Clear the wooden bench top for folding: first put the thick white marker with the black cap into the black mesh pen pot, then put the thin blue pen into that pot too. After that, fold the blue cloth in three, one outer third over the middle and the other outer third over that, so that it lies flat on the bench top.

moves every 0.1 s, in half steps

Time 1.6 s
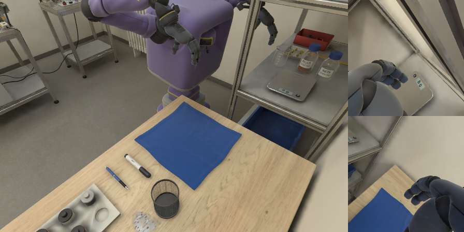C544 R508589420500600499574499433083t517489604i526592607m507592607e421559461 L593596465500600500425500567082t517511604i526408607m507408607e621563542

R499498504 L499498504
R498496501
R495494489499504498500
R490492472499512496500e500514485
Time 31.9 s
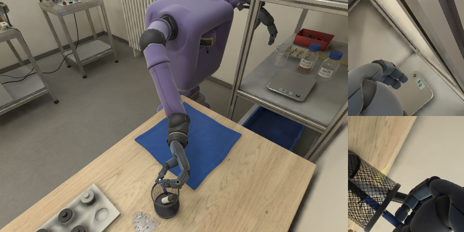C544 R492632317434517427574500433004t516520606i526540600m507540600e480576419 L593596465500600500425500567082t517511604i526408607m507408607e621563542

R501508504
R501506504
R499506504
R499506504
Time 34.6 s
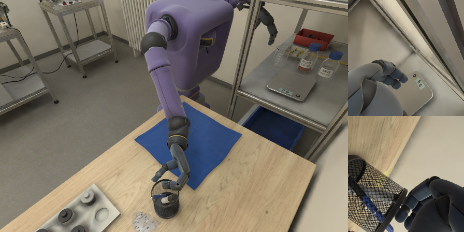C544 R492635317434517427574500433019t516504606i526538599m507538599e480579419 L593596465500600500425500567082t517511604i526408607m507408607e621563542

R508474514t500510500i500528508m500527508
R517456524
R525442531i500517503m500517503
R530436535i500507500m500507500
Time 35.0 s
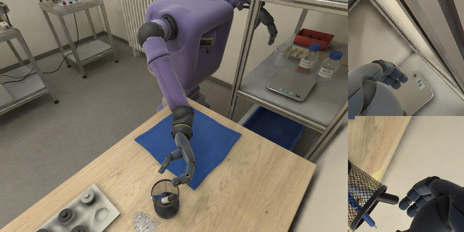C544 R496625321434517427574500433036t516513606i526565607m507565607e479571421 L593596466500600500425500567082t517511604i526408607m507408607e621563542

R528442534t500501500e487464514
R521456525e486478510
R510472516
R505486509
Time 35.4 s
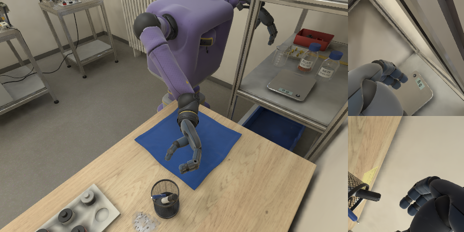C544 R500618326434517427574500433037t517514606i526566606m507566606e476565423 L593596465500600500425500567082t517511604i526408607m507408607e621563542

R502492506
hold
hold
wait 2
R495498505501502498500
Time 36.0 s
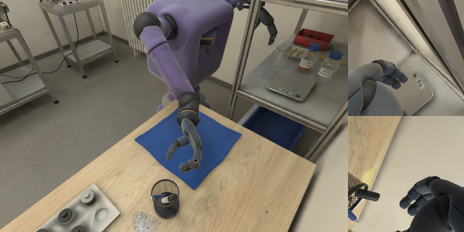C544 R500617326434517427574500433037t517514606i526566606m507566606e476564423 L593596465500600500425500567082t517511604i526408607m507408607e621563542

R488500507503506497500e491508498
R480502510503508495500e481512497
R476504511504510491500e472516497
R470504512506512490500e468516498
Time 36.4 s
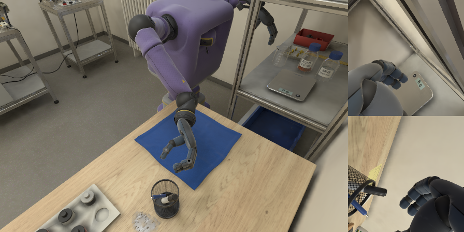C544 R496619327430523432569498428037t517514606i526566606m507566606e471566423 L593596465500600500425500567082t517511604i526408607m507408607e621563542

R465508518509514487500e463518500
R462510520510516485500e461520500
R461514523510518485500e455528502
R459514525514518484500e449538501
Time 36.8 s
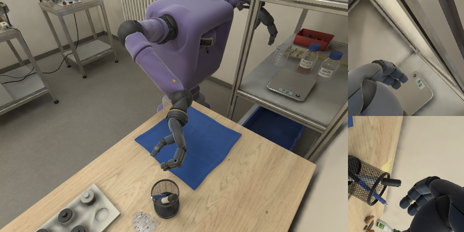C544 R487623332426536444560498420037t517514606i526566606m507566606e461570424 L593596466500600500425500567082t517511604i526408607m507408607e621563542

R456516530518518483500e446538506
R457516534518518481500e445540511
R460518538521518478500e445546513
R461518541523516477500e446554514
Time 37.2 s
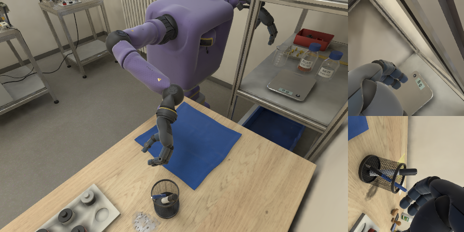C544 R478627339427555460549502413037t517514606i526566606m507566606e448580426 L593596466500600500425500567082t517511604i526408607m507408607e621563542

R464520545525512477500e449556518
R465520547526510474500e452558521
R470518549528508472500
R472516551528504472500
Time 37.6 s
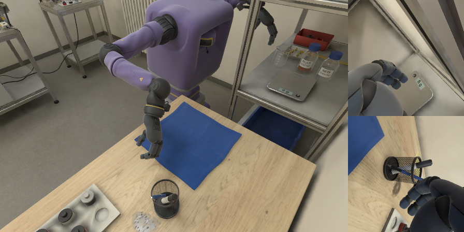C544 R472632349438575477545510411037t517514606i526566606m507566606e436594432 L593596465500600500425500567082t517511604i526408607m507408607e621563542

R475516554526500472500e466568528
R477516554525498470500e473566530
R477514554523496471500
R481512553521492470500
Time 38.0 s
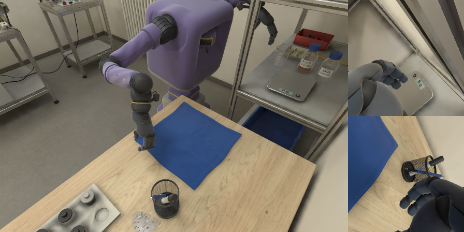C544 R467637360457590491551516415037t517514606i526566606m507566606e430611439 L593596466500600500425500567082t517511604i526408607m507408607e621563542

R483514554519490472500
R485512552516490473500e496566532
R486512549512488474500e504568530
R488512547510488475500e508562529
